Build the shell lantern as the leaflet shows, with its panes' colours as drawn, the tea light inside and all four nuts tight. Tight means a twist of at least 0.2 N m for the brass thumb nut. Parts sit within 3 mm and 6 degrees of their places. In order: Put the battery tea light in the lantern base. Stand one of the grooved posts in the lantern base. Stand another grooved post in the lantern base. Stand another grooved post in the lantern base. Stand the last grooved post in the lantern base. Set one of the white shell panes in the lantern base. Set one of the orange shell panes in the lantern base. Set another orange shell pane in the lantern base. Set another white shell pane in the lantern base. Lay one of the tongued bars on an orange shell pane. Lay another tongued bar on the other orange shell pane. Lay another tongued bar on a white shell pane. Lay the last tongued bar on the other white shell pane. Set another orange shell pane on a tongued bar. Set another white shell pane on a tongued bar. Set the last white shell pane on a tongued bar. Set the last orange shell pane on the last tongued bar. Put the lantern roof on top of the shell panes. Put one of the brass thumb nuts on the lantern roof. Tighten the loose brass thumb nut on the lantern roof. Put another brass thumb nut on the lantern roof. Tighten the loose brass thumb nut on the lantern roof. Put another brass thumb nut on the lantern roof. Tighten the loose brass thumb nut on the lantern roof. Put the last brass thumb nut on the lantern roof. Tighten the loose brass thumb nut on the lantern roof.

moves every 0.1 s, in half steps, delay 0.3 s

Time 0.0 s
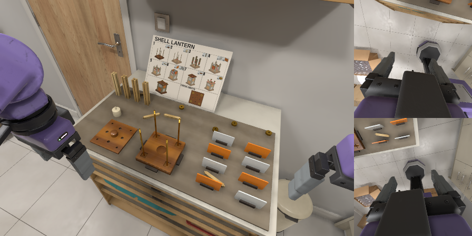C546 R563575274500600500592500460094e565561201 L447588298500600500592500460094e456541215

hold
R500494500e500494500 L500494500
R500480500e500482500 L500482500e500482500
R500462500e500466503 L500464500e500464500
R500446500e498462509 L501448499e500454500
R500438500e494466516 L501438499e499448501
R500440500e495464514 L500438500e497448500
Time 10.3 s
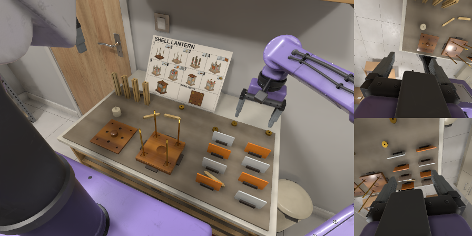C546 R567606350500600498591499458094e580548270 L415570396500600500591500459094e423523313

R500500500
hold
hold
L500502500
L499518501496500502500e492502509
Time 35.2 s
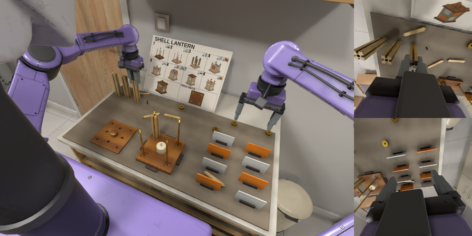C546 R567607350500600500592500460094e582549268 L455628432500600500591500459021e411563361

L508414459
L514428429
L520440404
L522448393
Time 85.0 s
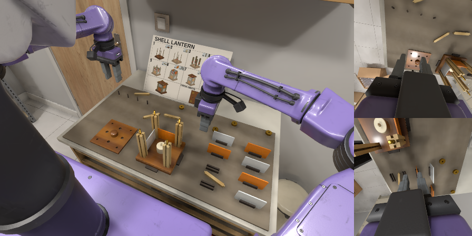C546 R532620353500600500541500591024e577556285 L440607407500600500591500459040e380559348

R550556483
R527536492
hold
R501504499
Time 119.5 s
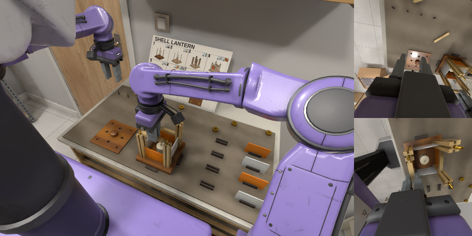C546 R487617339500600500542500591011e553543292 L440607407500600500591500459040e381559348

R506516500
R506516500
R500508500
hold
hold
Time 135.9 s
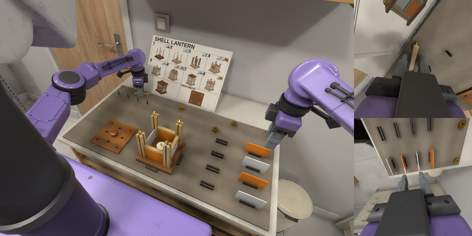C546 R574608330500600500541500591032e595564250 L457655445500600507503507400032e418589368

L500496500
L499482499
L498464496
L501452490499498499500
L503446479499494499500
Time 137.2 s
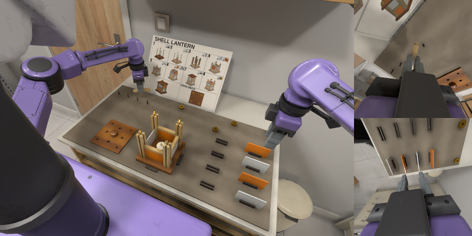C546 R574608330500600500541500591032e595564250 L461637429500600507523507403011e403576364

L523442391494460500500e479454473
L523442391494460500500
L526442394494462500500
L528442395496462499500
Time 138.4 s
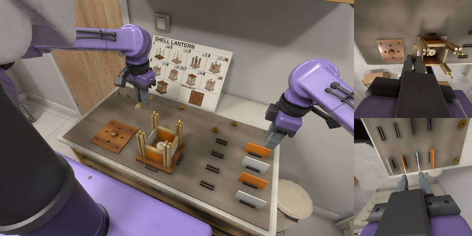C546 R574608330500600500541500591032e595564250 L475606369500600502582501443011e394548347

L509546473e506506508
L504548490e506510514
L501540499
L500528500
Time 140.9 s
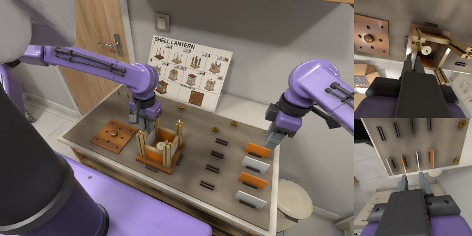C546 R574607330500600500541500591032e595564250 L479628355500600499592500460011e399547349

hold
hold
hold
L501502501500500500521
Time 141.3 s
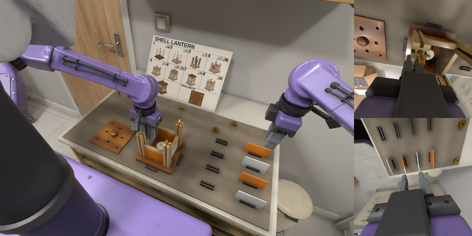C546 R574607330500600500541500591032e595564250 L479635355500600500592500460011e401550352

hold
hold
hold
R500502497500500500492 L499496499
R500516492 L499480499
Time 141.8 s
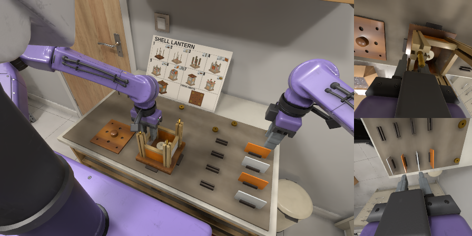C546 R574608330500600500541500591032e595564250 L479635355500600500592500460032e401550352

R499536483 L500456500
R499566472 L501424501e485478475
R501590460500502500500 L501398501e482472470
R501608452 L501384501e484470467
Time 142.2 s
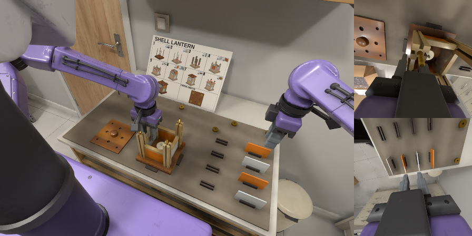C546 R574608330500600500541500591024e595564249 L479634355500600499592500460032e401550351

R499610450 L497390506e486472468
R498590460 L481420521e479486478
R497562476 L466454540e471502490
R495532490 L452480556e465516500
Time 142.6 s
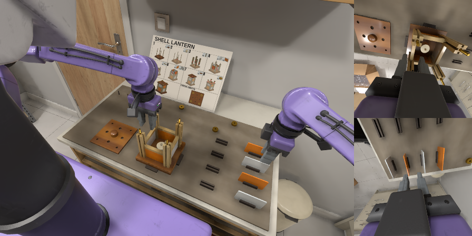C546 R574623324500600500541500591024e599572243 L479618356500600500592500460032e397545346

L445494566e462522503
R497502500 L439498579e459528506
L431498591e459532506
L427500598e462536509
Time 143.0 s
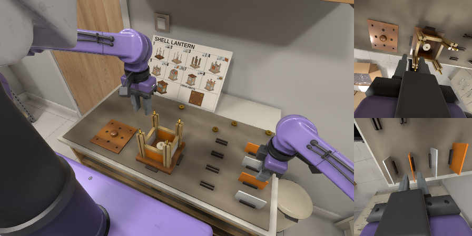C546 R574637318500600500542500591024e600580238 L474606362500600500592500460032e392545344

L425504600e468534509
L423504603e475532510
L423504603e481530509
L424504601e486528512
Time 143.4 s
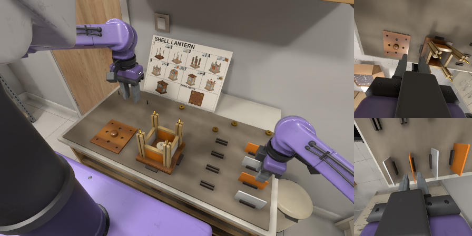C546 R574637318500600500541500591024e600580238 L462606377500600499591499460032e385551345

L429504595e495522512
L445502575e499516510
L461502551
L480500528
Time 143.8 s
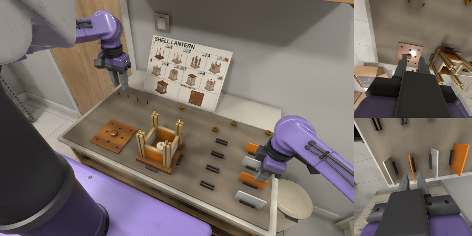C546 R574637318500600500541500591024e600580238 L448607396500600499591499460032e381556347

hold
hold
hold
R500518500
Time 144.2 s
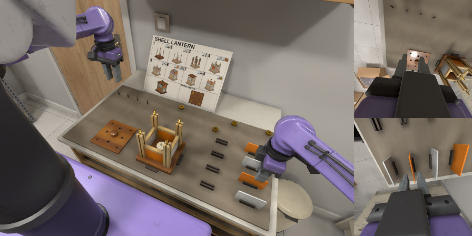C546 R574637318500600500541500591024e600580238 L440607407500600499592499460032e381559348

R499536501
R500546500
R500542500
R500526500
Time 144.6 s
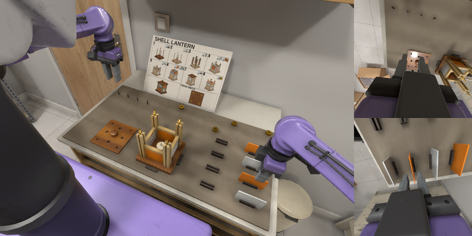C546 R574638318500600500541500591024e600580238 L440607407500600499592500460032e381559348

hold
hold
R499500499500500500476
hold
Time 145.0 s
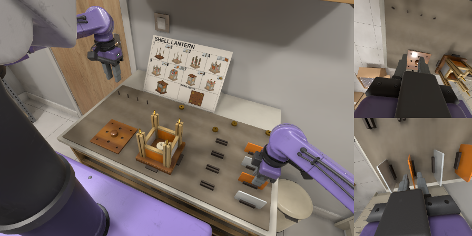C546 R574645318500600500541501591024e600581239 L440607407500600500592500460032e381559348

R500500500
hold
R500496500
R500480500
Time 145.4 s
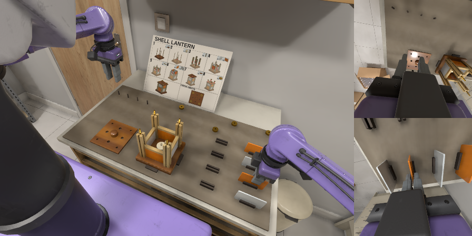C546 R574645318500600500541500591003e600581239 L440607407500600500592500460032e381559348

R499458501
R490434505500504500500
R479418508500512500500
R453418516500524500500e492454530
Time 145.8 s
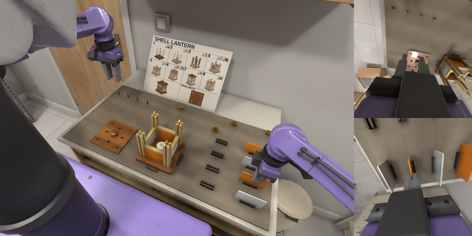C546 R574643318500600500541500591002e600581239 L440607407500600500592500460032e381559348

R429428525500534500500e485442549
R411438533499540501500e478430563
R407442537499542501500e468424568
R406442541499544501500e461422570
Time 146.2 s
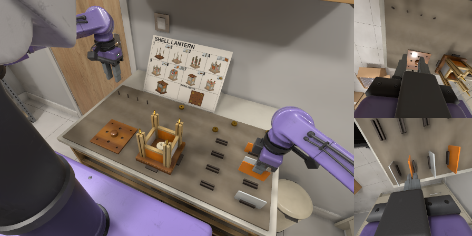C546 R568629320500600500550500586002e599575241 L440607407500600500592500460032e381559348

R406444541500544500500e452424567
R407444540501544501500e446426562
R407444537501544501500e440430554
R407442537501544501500e432432551
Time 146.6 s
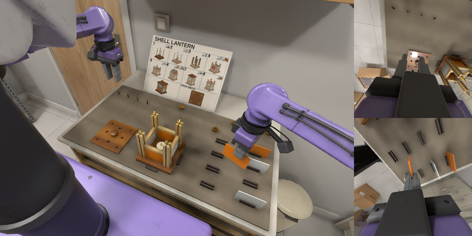C546 R551618327500600499572501570002e594562253 L440607407500600500592500460032e381559348

R404442537501544501500e425436550
R404444537501544501500e420440546
R407446537501544501500e420446541
R417452532501540501500e424456533
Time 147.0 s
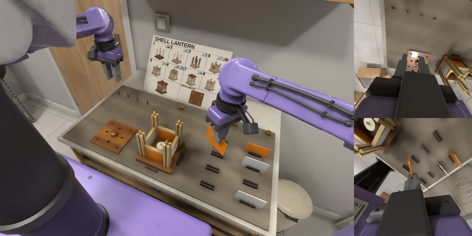C546 R534608334500600499588500547002e583548264 L440607407500600500592500460032e381559348

R426460528501536501500e431466529
R435474524501530501500
R437488521501528501500
R432496524501532501500
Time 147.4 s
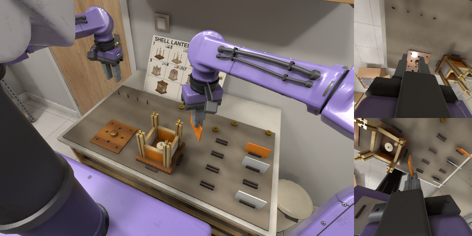C546 R518598340500600500598500522002e568538272 L440607407500600500592500460032e381559348

R421498531500538500500
R410498534500542500500e417490538
R405500533501542501500e414496538
R404500534501542501500e414502535
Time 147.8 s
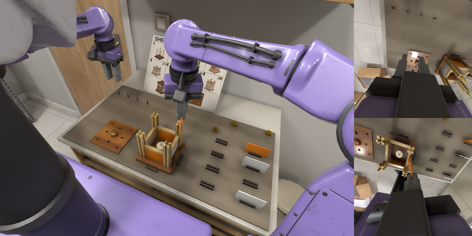C546 R505596344500600500600500502002e556533276 L440607407500600500592500460032e381559348

R410502534501542501500e412508534
R425514529501536501500
R444532522501528501500
R469546513501516501500
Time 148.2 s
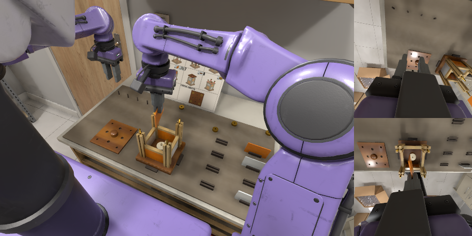C546 R488596351500600500597500475002e540532283 L440607407500600500592500460032e381559348

R487550505
R499544501
R501532499
R501516499
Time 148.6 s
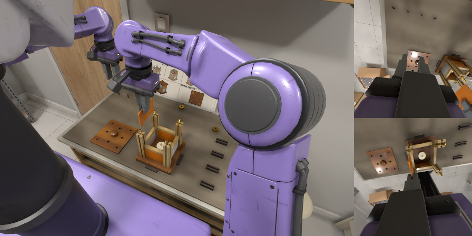C546 R478602355500600500592500460002e529534288 L440607407500600500592500460032e381559348

R500506500
hold
hold
hold
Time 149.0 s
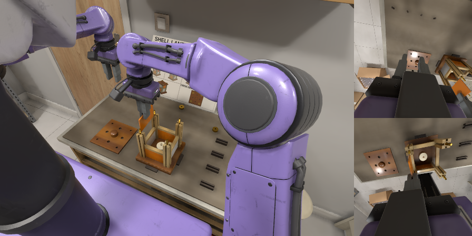C546 R478607354500600500592500460002e528535289 L440607407500600500592500460032e381559348

R504508501500502500500
R507516501
R506514503
R501506501
R499502501
hold
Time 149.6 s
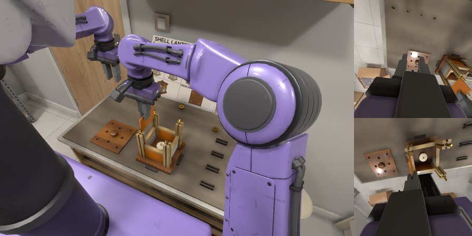C546 R479609355500600500591500459002e528536289 L440607407500600500592500460032e381559348

hold
hold
R500518500
R500538500
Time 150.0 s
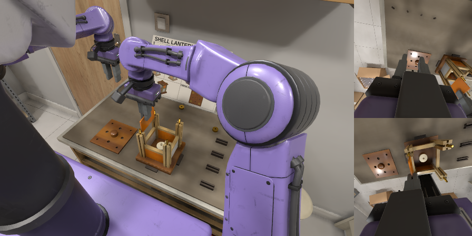C546 R479610355500600500591500459002e528536290 L440607407500600500592500460032e381559348

R500558500
R499562499e502514518
R500552497
R503534497
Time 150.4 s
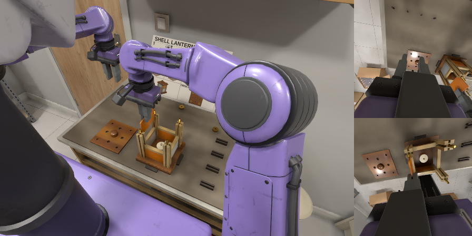C546 R479613355500600500591500459002e528536291 L440607407500600500592500460032e381559348

R503516497
hold
hold
hold
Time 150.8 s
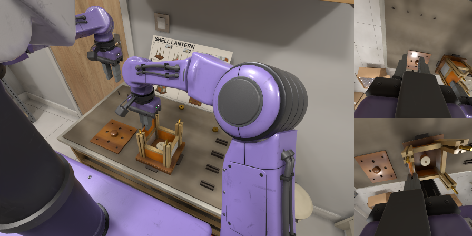C546 R479622355500600500591500459002e528539293 L440607407500600500592500460032e381559348

hold
R500500500500500500522
hold
hold
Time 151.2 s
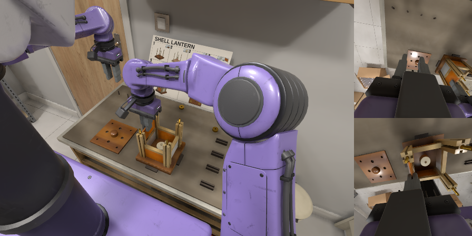C546 R479623355500600500591500459002e528539293 L440607407500600500592500460032e381559348

hold
R500490500
R500472500
R500446500
R501422499500498500500
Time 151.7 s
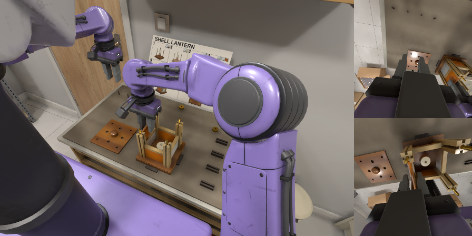C546 R479623355500600500591500459024e528539293 L440607407500600500592500460032e381559348

R511422491500494500500
R529442483500486500500
R550470472499476499500e554486473
R569486463499466499500e575490471
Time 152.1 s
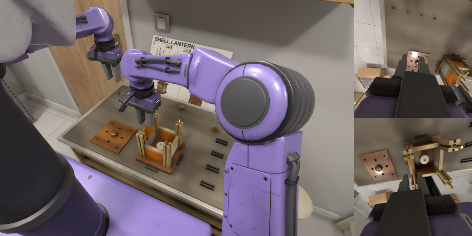C546 R479615355500600500591501459024e529536291 L440607407500600500592500460032e381559348

R581496455500460500500
R587500449500458500500
R587500446499458499500
R584498446499458499500
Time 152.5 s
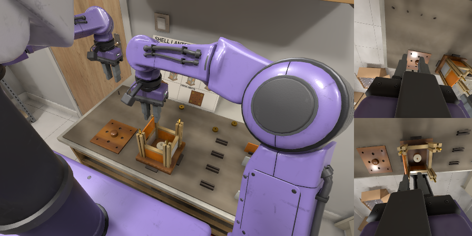C546 R486607350500600500596500472024e537533286 L440607407500600499592500460032e381559348

R574498454499462499500e580512459
R562502465499468499500
R558514466499470499500
R565526462499466499500
